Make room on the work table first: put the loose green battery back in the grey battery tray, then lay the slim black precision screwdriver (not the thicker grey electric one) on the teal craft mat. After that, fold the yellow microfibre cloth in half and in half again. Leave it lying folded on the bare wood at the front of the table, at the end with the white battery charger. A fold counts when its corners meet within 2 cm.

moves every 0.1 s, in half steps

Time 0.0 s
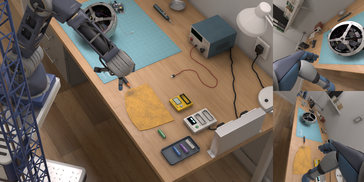C549 R488817535500600500524500597080t513490603i518589604m503590605r489590602e424731544 L407837664500600500476500403081t513510603i518411604m503411605r489410602e353733604

R498498499t500501500i500499500m500499500r500499500 L498498499
R505510497500506500500t500512501i500488501m500488500r500488500
R515530494500514500500t500512501i500486501
R526552491500524500500t500514500i500487500m500488500r500489500
R536568488500530500500t500512500i500489500m500488500r500489500
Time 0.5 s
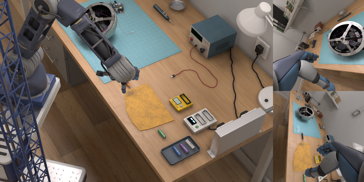C549 R493826534500600500536500593057t513504604i518573605m503576605r490577602e428732543 L407837664500600500476500403081t513510603i518411604m503411605r489410602e353733604

R540578490500534500500t500513500i500488500m500488500r500488500
R542582488501536498500t500506500i500493500m500488500r500488500
R542580488500536497500t500505500i500495500m500495500r500495500
R542580488498536499500t500503500i500497500m500496500r500496500
R542582488500538500500t500503500m500498500
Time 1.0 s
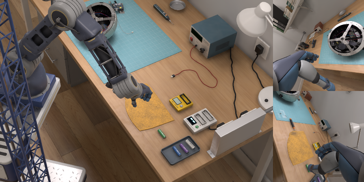C549 R504848532500600500565500576036t513515604i518563605m503563605r490564602e441741538 L407837664500600500476500403081t513510603i518411604m503411605r489410602e353733604

R544584488500538500500t500502500i500498500
R547586488498534499500t501513498i500492499m500495499
R550588487498530499500t500505499i500497499m500498499
R553586487500526497500t500499500i500502500m500501500
R554584485501520498500
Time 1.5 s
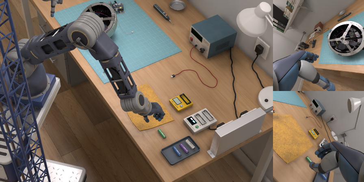C549 R518872529500600500584500554028t513520604i518560605m503561605r490563602e456756532 L407837664500600500476500403081t513510603i518411604m503411605r489410602e353733604

R548572486501512498500
R537554490498506499500
R524530494
R510510498
hold
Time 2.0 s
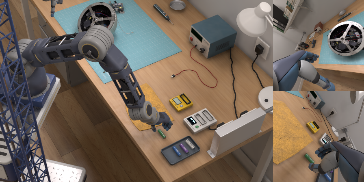C549 R525882527500600500586500551031t513518604i518562605m503562605r490563602e464768530 L407837664500600500476500403081t513510603i518411604m503411605r489410602e353733604

hold
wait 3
R497496497
hold
hold
R501502498t500501500i500499500m500499500r500498500
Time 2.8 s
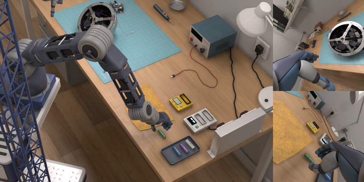C549 R525882527500600500586500551031t513518604i518562605m503562605r490563602e464768530 L407837664500600500476500403081t513510603i518411604m503411605r489410602e353733604

R511522499t500504500i500498500
R520544501t500501500i500499500
R517554501t500499500
R510550501
R503532500
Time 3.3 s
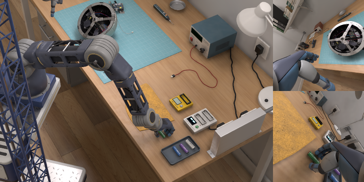C549 R529894527500600500586500551030t513518604i518560605m503561605r490561602e468777528 L407837664500600500476500403081t513510603i518411604m503411605r489410602e353733604

hold
hold
Rt500505500i500494500m500494500r500494500
Rt500503500i500497500m500498500r500495500
Rt500507499i500497499m500498499r500495500
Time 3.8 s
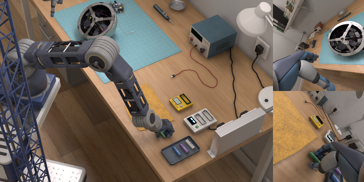C549 R529894527500600500586500551023t513521604i518557605m503558605r490556602e469779528 L407837664500600500476500403081t513510603i518411604m503411605r489410602e353733604

Rt500503500i500495500m500495500r500494500
Rt500503500i500496500m500496500r500494500
Rt500502501m500496501
Rt500503500i500496500m500495500
Rt500504500
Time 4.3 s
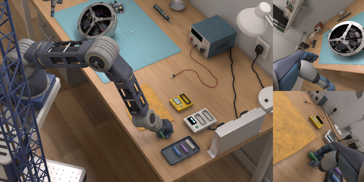C549 R529894527500600500586500551013t513526604i518551605m503551605r490550602e469779528 L407837664500600500476500403081t513510603i518411604m503411605r489410602e353733604

Ri500499500m500499500
Rt501509498i500496499m500499499r500497500
Rt501515495i500493497m500497498
Rt501516494i499491497m500496498
R500494497i499490496m500495498r500496498
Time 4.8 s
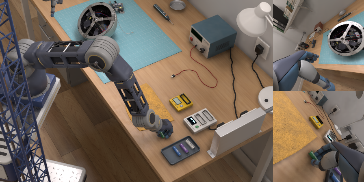C549 R529894527500600500586500551009t513529604i517551605m503550605r489549603e469779528 L407837664500600500476500403081t513510603i518411604m503411605r489410602e353733604

R500472497
R502448488i500489496
R511446459r501498499
R519458427
R525476406
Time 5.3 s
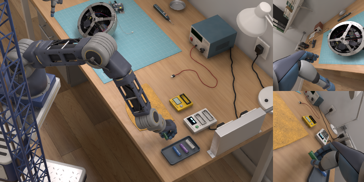C549 R532884516500600500586500551009t514529604i518551605m503550604r490547602e467774528 L407837664500600500476500403081t513510603i518411604m503411605r489410602e353733604

R527490403
R523498417
R515498439500498500500
R507498467
hold
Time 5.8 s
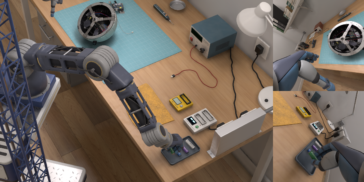C549 R537883500499600500586501552009t514529604i518551605m503550604r490547602e468783521 L407837664500600500476500403081t513510603i518411604m503411605r489410602e353733604

hold
hold
R500518497
R501538496
R500546497
R500538497501502498500t499511496i499492497m500497499r500499500
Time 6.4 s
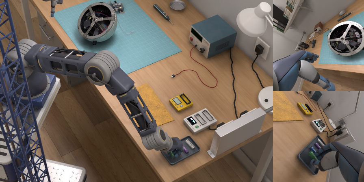C549 R537890500500600500586501552009t514529604i518551605m503550604r490547602e469788520 L407837664500600500476500403081t513510603i518411604m503411605r489410602e353733604

R498522499t500504499i500497499m500499500
R498506499t500499500i500501500m500501500r500501500
Rt500498500i500503500m500503500r500503500
Ri500502500
hold
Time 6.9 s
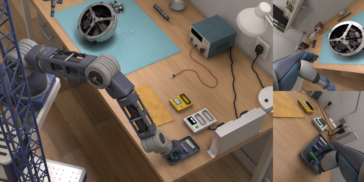C549 R537893500500600500586500551014t513526604i518553605m503552605r490550602e469791519 L407837664500600500476500403081t513510603i518411604m503411605r489410602e353733604

R498494499
R497474500
R495450506t500494500i500506500m500506500r500508500
R484436528t499491500i500509500m500509500r500511500
R470438554t499491500m500508500r500510500
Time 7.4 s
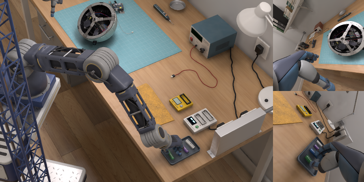C549 R536884503500600500586500551024t513521604i518558605m503558605r490557602e467782521 L407837664500600500476500403081t513510603i518411604m503411605r489410602e353733604

R461460574r500506500
R453486586e483442535
R451498592
R449500591
R448500592
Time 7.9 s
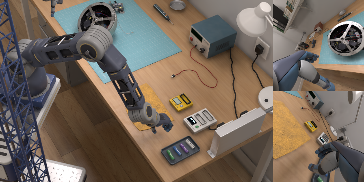C549 R524880525500600500586500551033t512516604i518562605m503562605r490563602e462766529 L407837664500600500476500403081t513510603i518411604m503411605r489410602e353733603

R450500594
R451500592
R449500591
R448500592
R450500594e505482593
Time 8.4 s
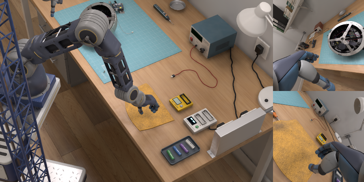C549 R511880551500600500586500551033t512516604i518562605m503562605r490563602e460758541 L407837664500600500476500403081t513510603i518411604m503411605r489410602e352733603

R451500592e504488619
R451500592e498494629
R452500591e488498632
R452500591e480502632
R451500592500498500500e469506633
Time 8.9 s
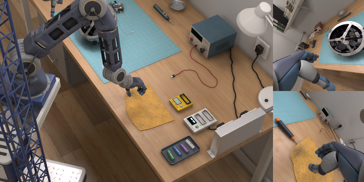C549 R498881576500600500586500551033t512516604i518562605m503562605r490563602e459757575 L407837664500600500476500403081t513510603i518411604m503411605r489410602e353733604

R449500591e456510630
R452502588e445514627
R454500582e439516616
R463498568e440514593
R472500552e452514567
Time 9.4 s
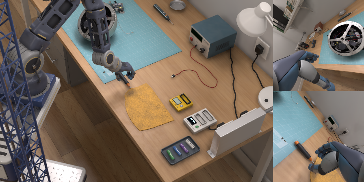C549 R486881598500600500586500552033t512516604i518562605m503562605r490563602e445760606 L407837664500600500476500403081t513510603i518411604m503411605r489410602e353733603

R484500528e470506535
hold
L500498497
R498498499
R499500502i500501500r500498500
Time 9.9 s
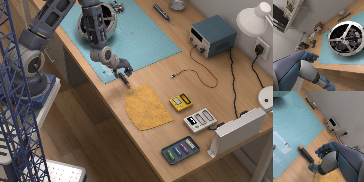C549 R484881602500600500586500552033t512516604i518562605m503562605r490563602e441761610 L407837664500600500476500403081t513510603i518411604m503411605r489410602e352733603

R505512507500502500500t501504500i500498500m501499500e498520521
R509526511500504500500t500502500e498540540 L498498499
R511540515500506500500t500503500
R511546515500506500500t500499500i500501500m500501500e504560542
R506542508t500503500i500499500m500499500e499560541
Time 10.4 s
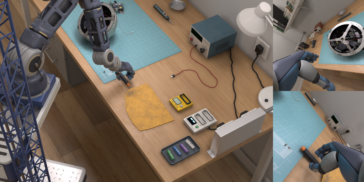C549 R487891606500600500588500548030t513518604i518561605m504562605r490561602e441771619 L407837664500600500476500403081t513510603i518411604m503411605r489410602e353733603

R502532504t501507499i500496500m500498500
R500518500
Rt500497500i500501500m500500501
Rt499494501
Rt499501501i500496500m500495500r500495500
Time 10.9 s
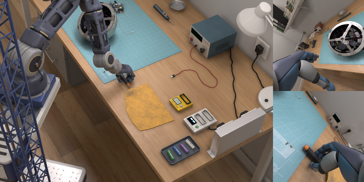C549 R487894606500600500588500548028t513519604i518560605m504560606r490561602e441777623 L407837664500600500476500403081t513510603i518411604m503411605r489410602e353733604

Rt500503501i500496501
Rt500504500i500496500m500494499r500495500
Rt500504500i500495500m500495500r500495500
Rt500504500r500495500
Rt500499500i500499500m499500500r500496500
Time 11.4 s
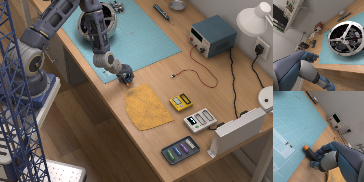C549 R487894606500600500588500548016t513524605i518553606m504553606r490553602e441777623 L407837664500600500476500403081t513510603i518411604m503411605r489410602e353733604

Rt500504499i500498499m500500499r500495500
Rt501508498i500497499m500499499r500497500
R497498500r500499499
R489490517t500508498i500495499m500498500r500498499
R479482534m500497500
